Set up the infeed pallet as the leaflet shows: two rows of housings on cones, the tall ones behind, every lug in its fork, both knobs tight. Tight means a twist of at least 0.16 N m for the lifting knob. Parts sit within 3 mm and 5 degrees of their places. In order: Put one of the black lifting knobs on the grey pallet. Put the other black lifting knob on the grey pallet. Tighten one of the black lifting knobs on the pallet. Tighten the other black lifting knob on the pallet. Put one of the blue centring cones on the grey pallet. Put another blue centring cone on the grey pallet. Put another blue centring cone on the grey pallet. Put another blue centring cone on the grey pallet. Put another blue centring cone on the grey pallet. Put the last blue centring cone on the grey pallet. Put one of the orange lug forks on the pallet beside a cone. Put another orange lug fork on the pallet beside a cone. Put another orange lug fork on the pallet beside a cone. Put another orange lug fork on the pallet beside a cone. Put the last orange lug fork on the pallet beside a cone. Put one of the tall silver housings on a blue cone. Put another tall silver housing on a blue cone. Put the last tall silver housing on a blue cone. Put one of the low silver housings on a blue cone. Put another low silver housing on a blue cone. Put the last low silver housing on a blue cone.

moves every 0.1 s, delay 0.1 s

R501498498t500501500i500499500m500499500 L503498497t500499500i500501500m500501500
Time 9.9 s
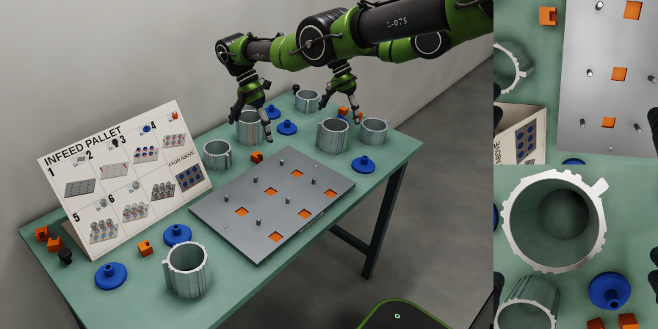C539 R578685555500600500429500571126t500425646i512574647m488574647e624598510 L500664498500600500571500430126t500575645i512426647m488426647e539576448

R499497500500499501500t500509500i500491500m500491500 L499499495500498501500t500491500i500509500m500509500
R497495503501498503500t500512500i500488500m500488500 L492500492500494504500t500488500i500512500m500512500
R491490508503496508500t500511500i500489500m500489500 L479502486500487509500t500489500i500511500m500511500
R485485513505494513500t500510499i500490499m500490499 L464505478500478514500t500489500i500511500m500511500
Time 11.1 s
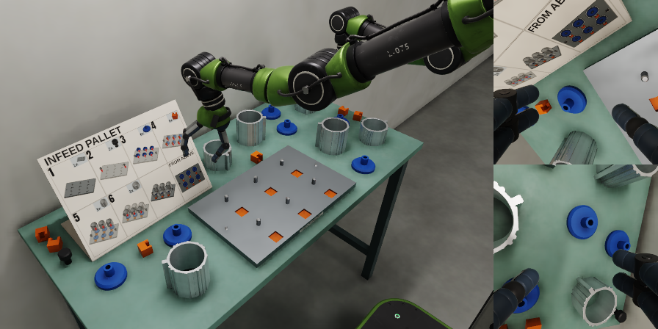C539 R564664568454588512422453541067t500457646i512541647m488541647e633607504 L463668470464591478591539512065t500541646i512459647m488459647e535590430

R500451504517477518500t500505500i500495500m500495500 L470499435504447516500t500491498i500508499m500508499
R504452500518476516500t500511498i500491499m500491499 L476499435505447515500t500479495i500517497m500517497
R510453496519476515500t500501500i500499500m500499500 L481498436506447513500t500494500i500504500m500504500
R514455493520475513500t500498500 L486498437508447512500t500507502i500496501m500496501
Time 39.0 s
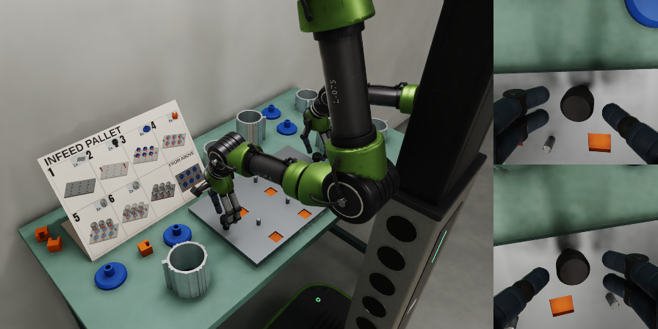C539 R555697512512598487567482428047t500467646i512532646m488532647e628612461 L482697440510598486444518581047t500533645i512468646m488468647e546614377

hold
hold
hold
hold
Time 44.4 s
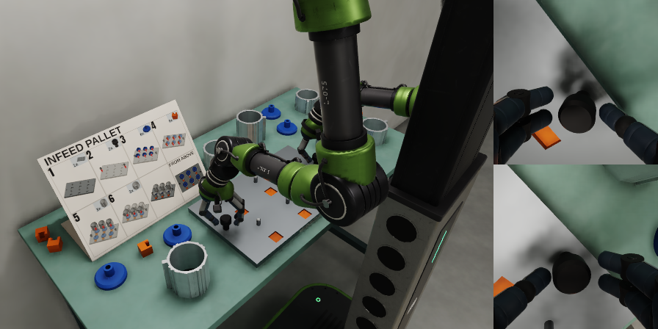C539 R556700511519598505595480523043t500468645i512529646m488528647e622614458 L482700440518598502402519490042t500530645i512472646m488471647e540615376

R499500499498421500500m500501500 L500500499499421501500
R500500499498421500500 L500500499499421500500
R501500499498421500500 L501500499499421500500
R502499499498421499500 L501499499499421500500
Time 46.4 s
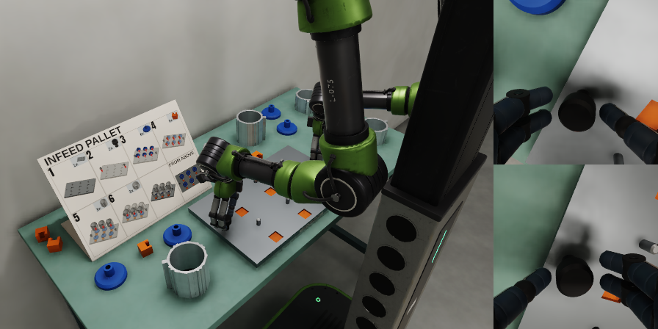C539 R555700511498598482483482403043t500469645i512530646m488529647e625614466 L482700440495598482530519594042t500530645i512471646m488471647e544616383

R501499501501485501500
R500500500
hold
R500500500500500500500
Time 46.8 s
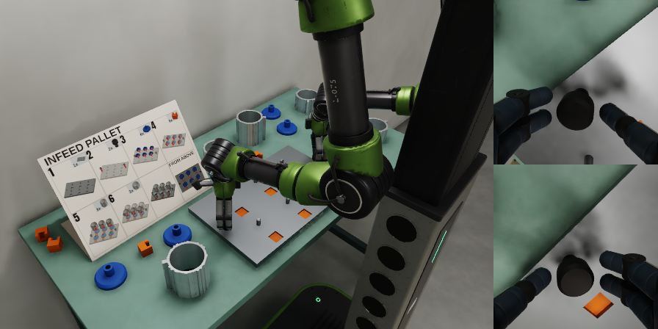C539 R555700512503599483512483402043t500469645i512530646m488529647e627614465 L482700440500599483501517599042t500530645i512471646m488471647e545615381

Rt500503500i500497500m500497500 Lt500497500i500502500m500503500
R499500500t500512500i500489500m500488500 L500500499500502501500t500489500i500511500m500512500
Ri500488500m500488500 L499500499499503501500t500489500
R499500499500501501500t500511500i500489500m500489500 L499500499499502501500t500489500i500511500m500511500
R499500499499503501500t500502499i500500499m500500499 L500500499499502500500t500499499i500498500m500499499
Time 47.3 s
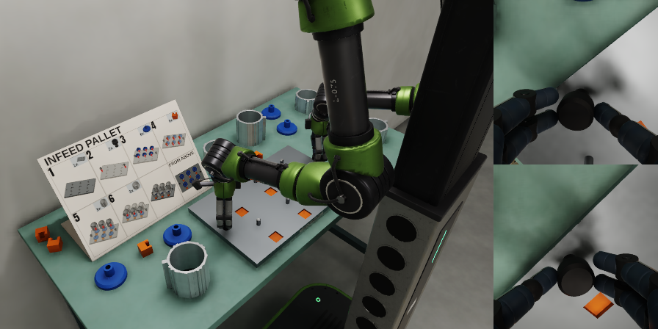C539 R555700512503599483512483402027t500477646i512522647m488521647e627614465 L482700440499599483502517598028t500524646i512479646m488479647e545615381

R500500498499522501500t500507496i500499498m500497497 L500500499500520500500t500494497i500501499m500503498
R501500498499545500500t500513494i500494497m500492496 L501500498500543500500t500488494i500506497m500508496
R502500498500564500500t500514494i500493497m500491497 L502500498500563500500t500486495i500508497
R502500498500574499500t500516495i500492498m500491498 L502500498499574499500t500484494i500509497m500511496
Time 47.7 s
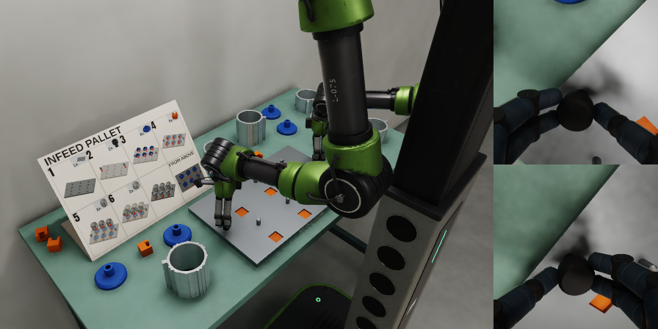C539 R555700512499598482494482402024t500478645i512519645m488519645e626614466 L482700440496598482519518596025t500523645i512480646m488480646e545615382

R502499497501578499500 L502499498500578499500t500484495m500510497
R502499497501579499500m500491497 L501499497500579499500
R501499497500580499500 L501499497500579499500
R501499497500580499500 L500499496499580499500
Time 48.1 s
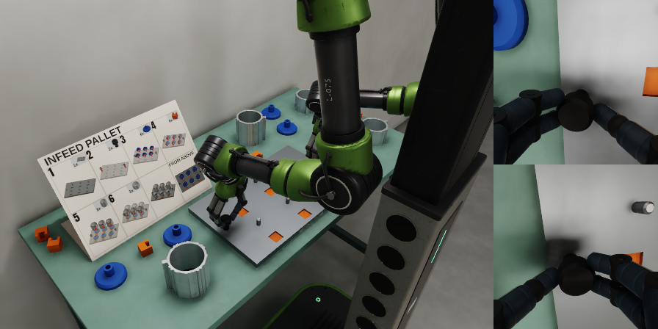C539 R555700512485598489425482437023t500478645i512518645m488518646e622616468 L482700440483598491583519552024t500522644i512482645m488481646e541617385

R500500496499580499500 L500499496498580499500i500507498
R500500496499579499500 L499499496498579499500
R499499497499579499500 L499499497498579499500
R499499497499579499500 L498499497498579499500
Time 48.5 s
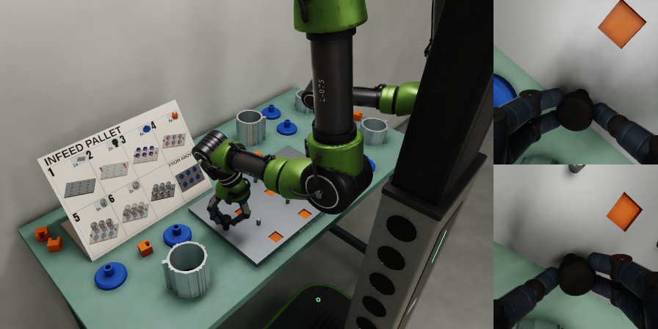C539 R555700512482598504403481517023t500479645i512519645m488519646e618617468 L483700440482598506594519471024t500522644i512481645m488481646e537618386

R498499497499580499500 L497499497498579500500
R498499497499580500500 L497499498498580500500
R498500498499579500500 L497499498498580500500
R498499498499579501500 L497499499498580500500
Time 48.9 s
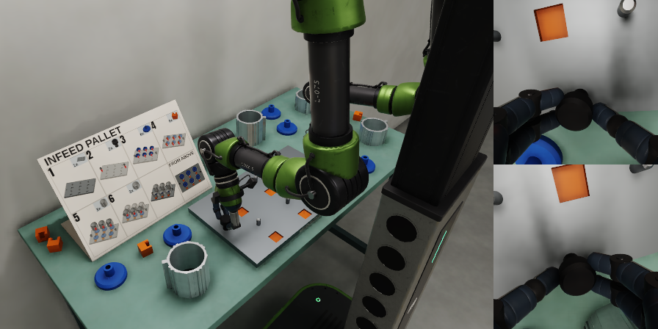C539 R555700511491598516449481584023t500479645i512519646m488519646e616617466 L483700440492598517540519410024t500522644i512481646m488481646e535618385

R498499499499579501500 L497499499498580501500
R498499500499579501500 L497499500499579501500
R498500500499579501500 L498499500499579501500
R499500500500579501500 L498499501499579501500i500509497m500511496
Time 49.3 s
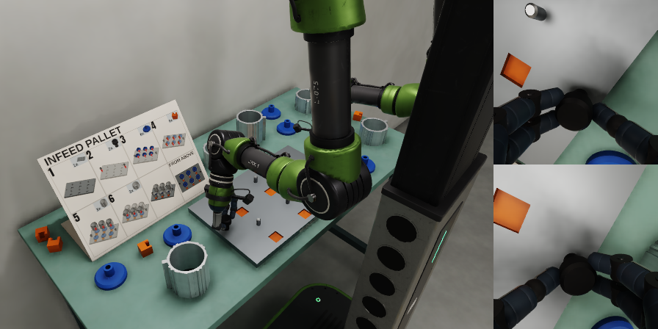C539 R555700511506598517531482593023t500479645i512519646m488519646e617616462 L482700440508598516457518412024t500521644i512481646m488480646e536617381

R499500501500579501500 L499499501499579501500
R500499501500579501500t500513495i500491497m500489497 L499499501500579501500
R501499501500576501500 L500499501500575501500
R501500500501571501500 L500499501500571501500
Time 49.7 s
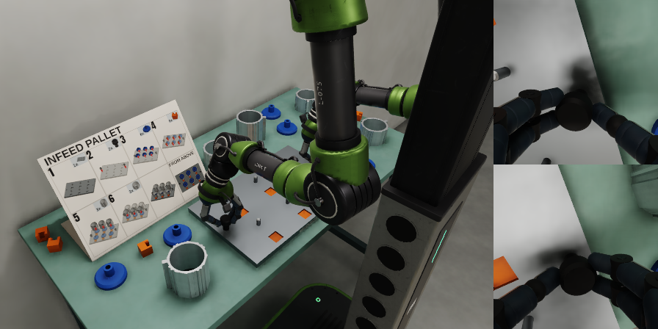C539 R554701512517598506591481537023t500479645i512519646m488519646e620614459 L482700440518598504405518475024t500521644i512481646m488481646e539616377

R501500500501557501500 L500499501500557502500
R500499499501536501500 L500499500501537502500
R500499499501518501500
hold
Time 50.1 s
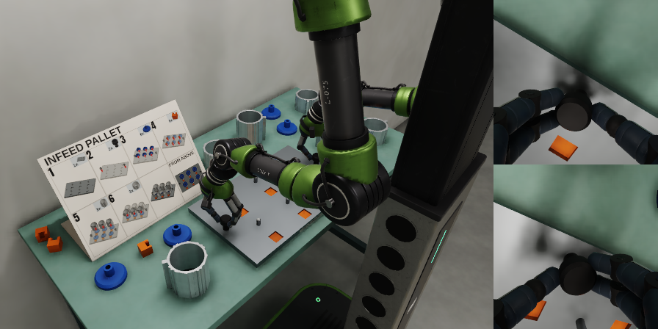C539 R554701512517598494594482473023t500479644i512519646m488519646e624613459 L482700440515598492410517539024t500521644i512481646m488480646e542615376

hold
hold
hold
R501499498t500507498i500495498m500495498 L500499499500501499500t500493498i500505498m500506498
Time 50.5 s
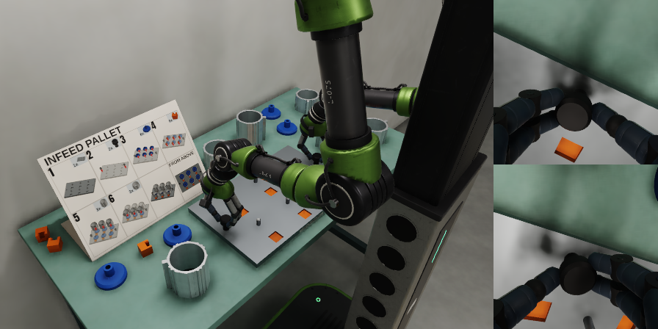C539 R554701512516599494593483467023t500479644i512519646m488519646e625613459 L482700440514599492412517545024t500521644i512481646m488480646e543614376

R502499497t500499500i500499500m500499500 L500499499500502498500t500501500i500501500m500501500
R502499497500498499500t500498500i500501500m500501500 L500499499500501498500t500501500i500498500m500499500
R502500497500495499500t500497500i500503500m500502500 L500499499500495499500t500502500i500497500m500497500
R502500497500479499500t500497500i500504500m500504500 L500500498500478500500t500503500i500496500m500496500
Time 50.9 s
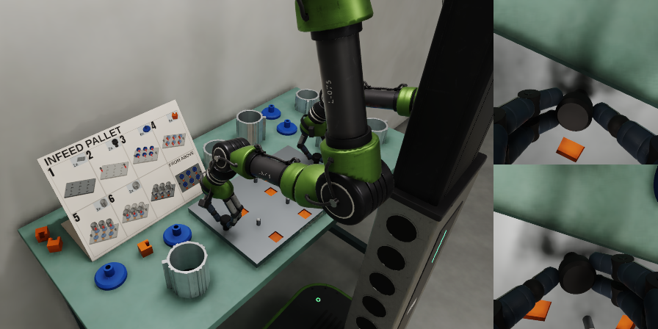C539 R554700512516599494593483467026t500477645i512521646m488520646e625613459 L482700440516598492413518546027t500523645i512480646m488479646e543615376

R502500497500460499500t500493500i500507500m500508500 L500500498500459500500t500506500i500493500m500492500
R501500498500443499500t500492500i500507500m500508500 L500500498500443500500t500506500i500493500
R500500498500431500500 L500500498500432500500
R499500499499425501500t500498500 L499499499499426501500i500497501
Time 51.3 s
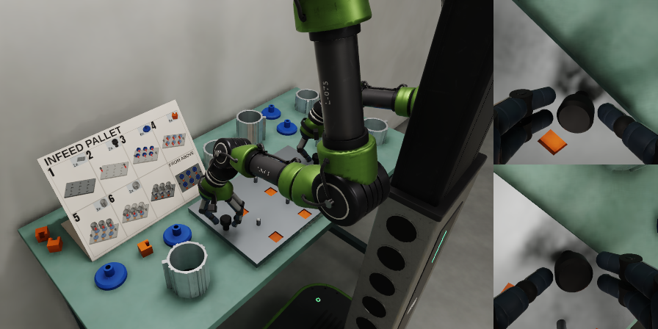C539 R555700511519598502598481508041t500470645i512528646m488528646e624613458 L482700439519598499402519505040t500529645i512473646m488472646e542615376

R499499499499422501500 L499499499499422501500t500501501
R499499499498421501500 L499499499498421501500
R500500498498421500500t500501501i500500501 L500500499498421500500
R501500499498421500500 L501500498498421500500
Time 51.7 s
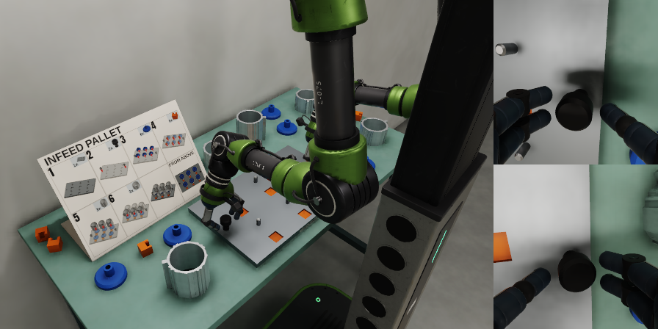C539 R555700511511598515559481579043t500469645i512529646m488529646e619615460 L482700440513598513431519430043t500531646i512471647m488470646e538616379

R502500499499421499500 L502499499499421500500
R502499499499421499500 L502499499499421500500
R502499499499422499500 L502499499499421499500
R502499500499422499500 L502500499499422499500
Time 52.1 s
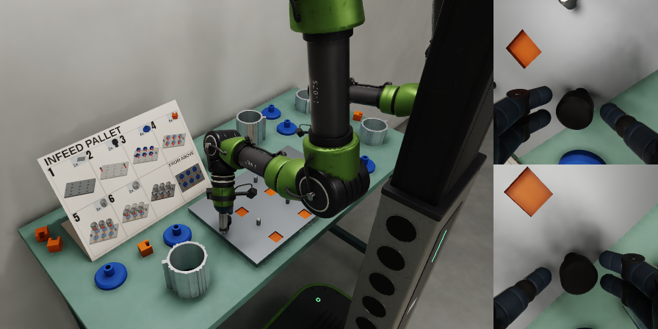C539 R555700511496598518478481596043t500469646i512529647m488529646e617616464 L482700440498598518508519402043t500531646i512471647m488470646e536618383

R502499500499422499500 L502500499499422499500
R502500500499421498500 L502500500499422499500
R502500500499421498500 L502499500499421499500
R501500500500421498500 L501499500499421499500
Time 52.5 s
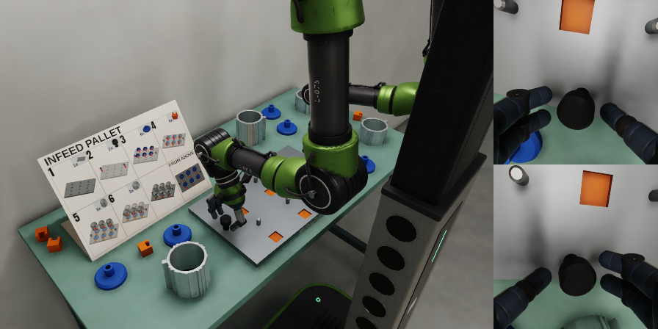C539 R555700511484598509413482546043t500469646i512529647m488529646e616617467 L482700440485598511579518442043t500531646i512471647m488470646e536618386

R501499501500421499500 L501499500500421498500
R501499501500421499500 L501499501500421499500
R501499501500421499500 L501499501500421499500
R501499501500421499500 L501499501500421499500
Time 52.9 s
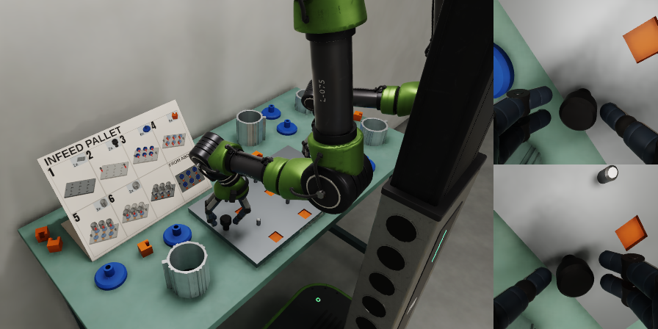C539 R555700511483598494408482465043t500469646i512529647m488529646e619617469 L482700440483598496596518522043t500531646i512471647m488470646e538618387

R501499501500421499500 L501500500501421499500
R501500500501421499500 L500500500501421500500
R499499500501422500500 L500500500500421500500
R500499500501436500500 L500499501501436500500
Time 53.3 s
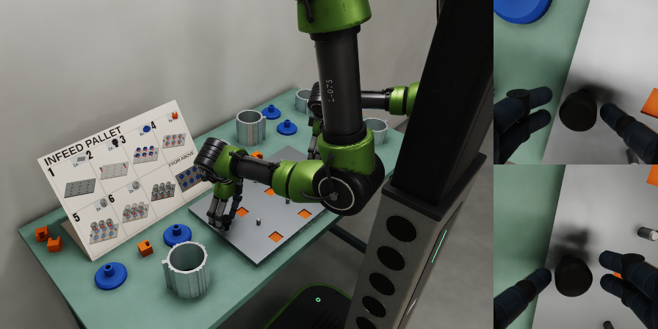C539 R555700511495598483467482407043t500469646i512529647m488529646e624615467 L482700440493598484545518587043t500531646i512471647m488470646e543616384

R500499501501460501500 L501499501501460500500
R500500501501481501500 L500499501501481501500
hold
R500500500
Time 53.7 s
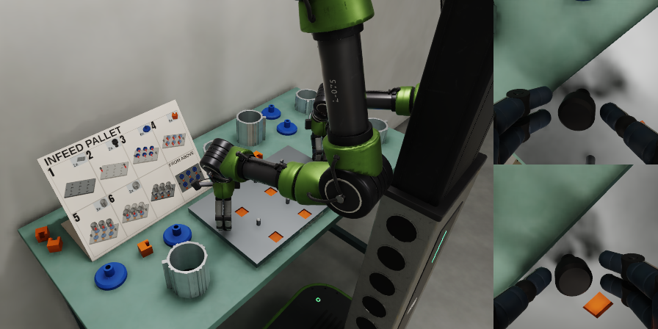C539 R555700511502598483511483402043t500469646i512529647m488529646e627614465 L482700440501598482502517598043t500531646i512471647m488470646e545615382

hold
Rt500501500i500498500 Lt500498500i500501500m500501500
Rt500510500i500490500m500491500 L501500500t500490500i500510500m500509500
R500500501t500513500i500487500m500488500 L501501500t500487500i500512500m500512500
Rt500512500i500488500m500488501 Lt500488500i500512500m500512500
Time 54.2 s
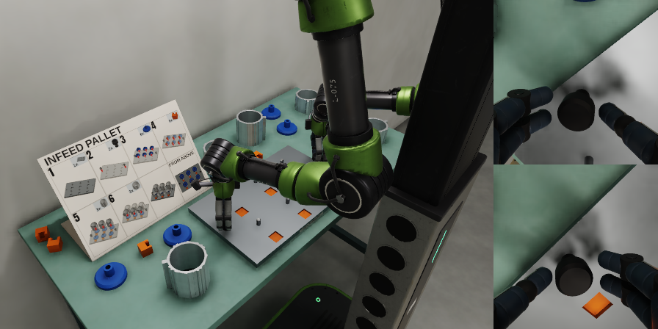C539 R555700512502598483512483402038t500472646i512527647m488528646e627614465 L482700440500598482501518598038t500528646i512473647m488472646e545615381

Rt500499499i500494499m500495500 Lt500500499i500506500m500505500
R501500499500515500500t500501499i500498499m500499500 L501501499500514500500t500496498i500501499m500501499
R501500498500538500500t500510497i500493498m500495498 L502501498500538500500t500490496i500506497m500506497
R501500499500559500500t500518495i500490497m500491497 L502500499500559500500t500483494i500510496m500509497
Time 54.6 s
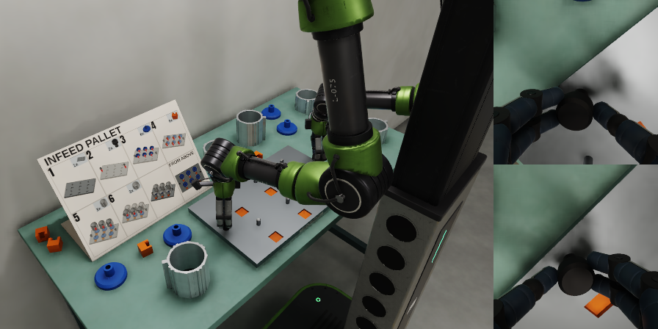C539 R555700512502598483509483402026t500475646i512518647m488519647e627614465 L482700440500598482504518598026t500524646i512481647m488480647e545615381

R502500499500571500500t500522492i500488495m500488495 L502500499500572500500t500480493i500512496m500511497
R502500499500577500500m500489496 L502500498500577500500
R502499498500579500500t500519493i500487495 L502500497501579499500
R501499497500579499500m500488496 L501500497500579499500m500511496
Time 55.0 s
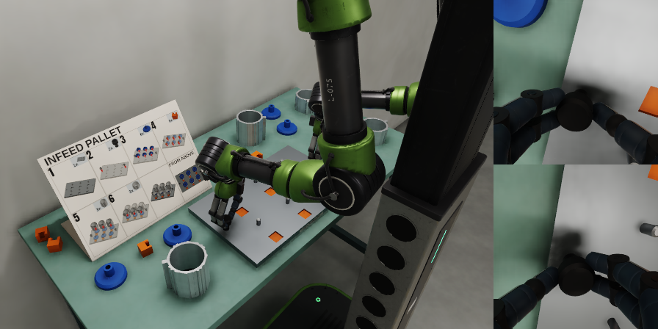C539 R555701512489598485445482418023t500478646i512517647m488518646e624615467 L482701441487598486565518574023t500522645i512482646m488481646e542616384

R501499497500579499500 L500500497500579499500t500482494
R500499497499579499500 L500500497499579499500
R500499497499579499500 L499500497499579499500
R500499497499579499500 L499500497499580499500
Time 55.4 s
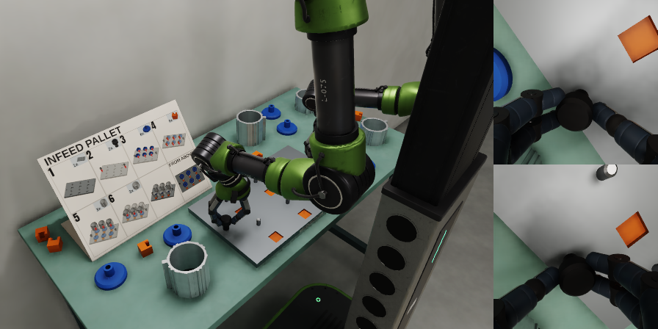C539 R555701512481598499402481489023t500478645i512518647m488519646e619617468 L483701440481598501598519499023t500522645i512482646m488481646e538618386

R499499497499579500500 L498500497499580500500
R499499497499579500500 L498500497499580500500
R499499498499579500500 L498500498499579501500
R499499498499579500500 L497500498499579501500
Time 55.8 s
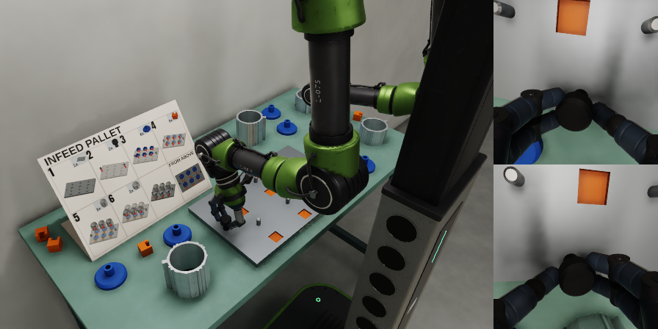C539 R555701511487598513428481567023t500478645i512518647m488519647e616617467 L483701440489598515563519425023t500521645i512482646m488481646e536618386

R499499499499579500500 L497500499499580501500
R499499499499579501500 L497500500499580501500
R499499499499579501500 L498499500499580501500
R499499500500579501500 L498499501499579502500
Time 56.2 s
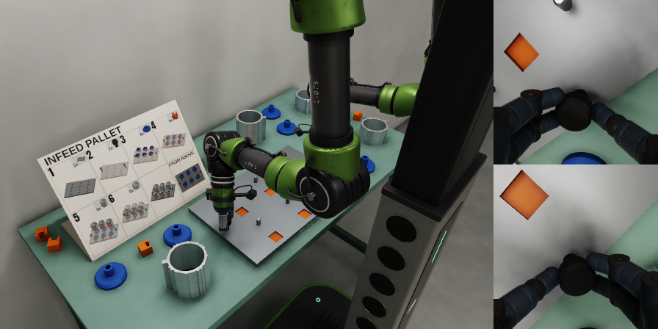C539 R555701511501598518503482598022t500478645i512518647m488519647e616617464 L482701440504598518484519403023t500521645i512482646m488481646e536618383

R499499500500579501500 L498500501500579502500
R500499500500579501500 L499500501500580502500
R500499500500579501500 L500500502500580501500
R501499500500577501500 L500500502500577501500
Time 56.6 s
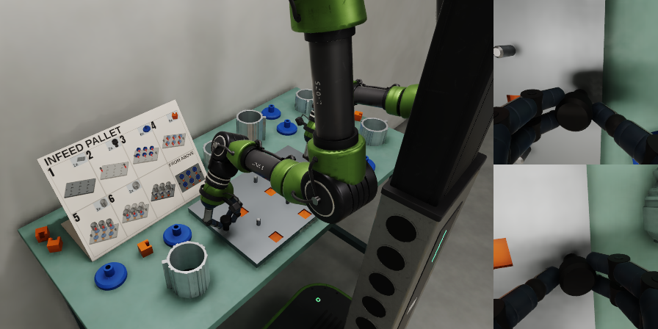C539 R554701512515598511577482561022t500479645i512518647m488519647e619615460 L482701440516598509416519449023t500521645i512482646m488481646e538616379

R501499500501573501500 L501500501501573501500
R501499500501563502500 L501499501501563502500
R501499499501543502500 L501499501502543502500
R501499499
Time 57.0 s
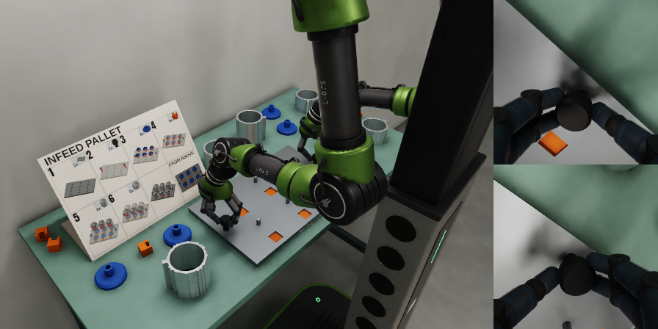C539 R554701512518598497597482487022t500479645i512518647m488519647e623613458 L482701440518598494405519525023t500521645i512482646m488481646e542615376

Rt500517494m500487495
L500500500501503500500
hold
hold
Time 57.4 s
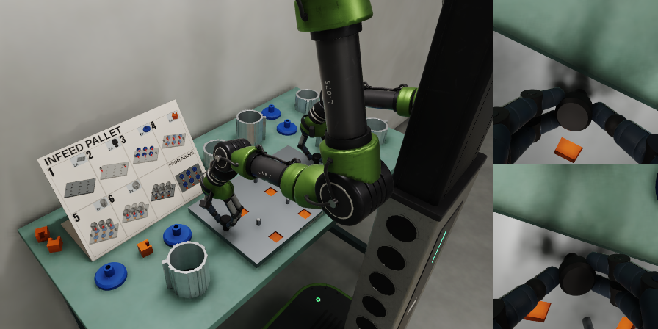C539 R554701512515599494593483467022t500479645i512518647m488519647e625613458 L482701440515599492412517544023t500521645i512482646m488481646e543615376

hold
R501499497501499498500t500511496i500491497m500491497 L501499499500501499500t500489496i500508497m500508497
Rt500503499i500498499m500498499 L501499499501502499500t500497499i500502499m500502499
Rt500499500i500501500m500501500 Lt500501500i500499500m500499500
R501499497500496499500t500498500i500502500m500502500 L501499498500496500500t500502500i500498500m500498500
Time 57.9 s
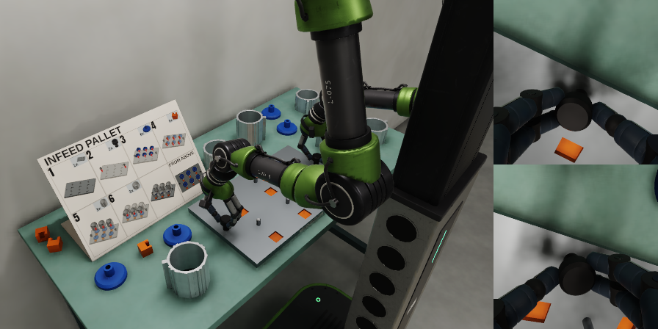C539 R554701512516599495593483467023t500478645i512518647m488519647e625613459 L482701440516598492412517545024t500522645i512481646m488480646e543615376

R501499496500479499500t500497500i500503500m500503500 L501499498500479500500t500503500i500497500m500496500
R501500497500460499500t500495500i500506500m500506500 L501500498500459499500t500505500i500493500m500494500
R501500498500442499500t500491500i500511500m500508500 L500500498500443499500t500508500i500491500m500492500
R501500498499431499500t500492500i500508500m500507500 L499500498499432500500t500507499
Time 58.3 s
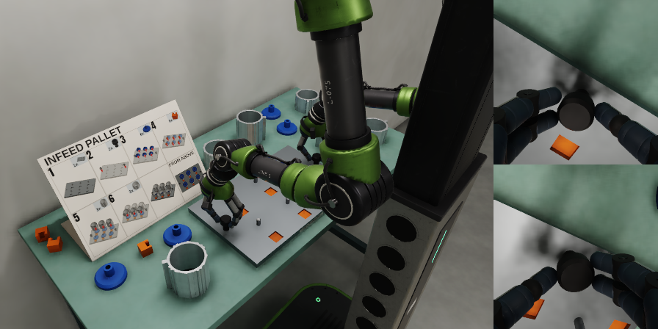C539 R555700511518598497597482483031t500474646i512522647m488523647e625613459 L482701440517598495406518529032t500526646i512478647m488477646e543615376

R500499499499425500500t500497500 L498499499499425501500t500504500
R499499499498422501500i500501500 L499499499499422501500t500501500
R499500499498421501500t500502500 L499500499499421501500t500499500
R500500498498421500500 L500500498499421500500
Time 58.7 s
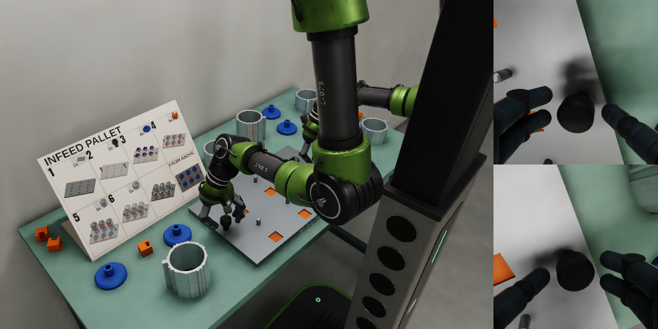C539 R555700511516598511581480556044t500468646i512530647m488529647e620614459 L482701440517598509412519456044t500532645i512471647m488471646e539616378

R501500499498421500500 L501500498499421500500
R502499499498421499500 L501499499499421499500t500499500
R502499499498422499500 L502499499498421499500
R502500499498422499500 L502499499498422499500
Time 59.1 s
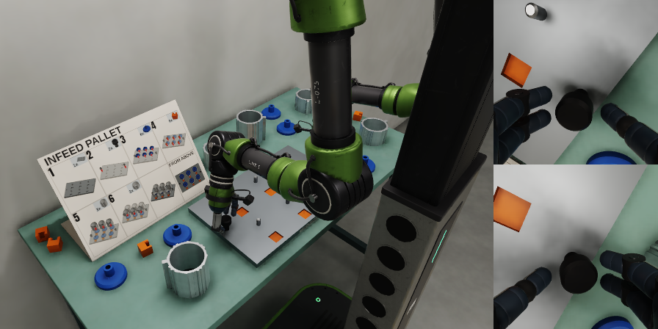C539 R555701511502598519510481598043t500469646i512530647m488530647e617616463 L482701440504598519477519405044t500531645i512471647m488470646e536617382

R502500500499422499500 L502499499499422499500
R502499500499421499500 L502500500499422499500
R502499500499421498500 L501500500499421498500
R501499500499421498500 L501499500500421498500
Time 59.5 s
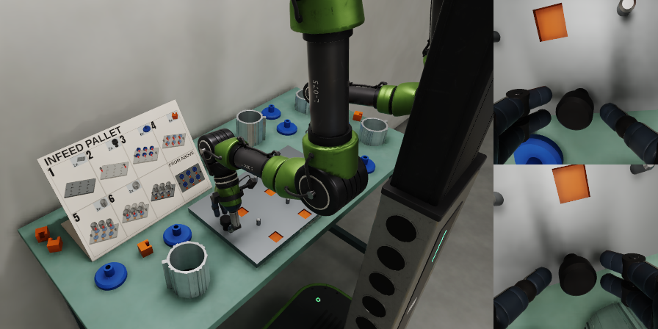C539 R555701511488598514432482571043t500469646i512530647m488530647e616617467 L482701440489598515557519420043t500531645i512471647m488470646e535618386

R501500500499421498500 L501499500500421499500
R501500501499421499500 L502499500500421499500
R502499501500421499500 L502499501500421499500
R501499501500421499500 L501499501500421499500
